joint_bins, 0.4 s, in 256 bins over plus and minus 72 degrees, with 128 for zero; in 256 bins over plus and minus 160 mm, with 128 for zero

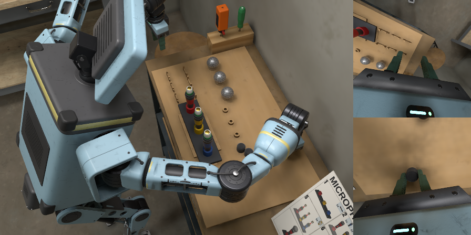R joints 111 42 -87 66 86 -87 29, 623 -358 35, 0 -1 -100, 9 100 -1, 30. L joints 149 46 -105 118 -67 88 -113, 421 198 209, 0 0 -100, 1 100 0, 50. Torso joints 406. Base. Camera 23 -818 1291, 22 52 -83, 88 -48 -6

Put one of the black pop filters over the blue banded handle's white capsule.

130 128 129 129 128 126 128 0 128 128 128 128 128 128 128 116 128 128 128 128
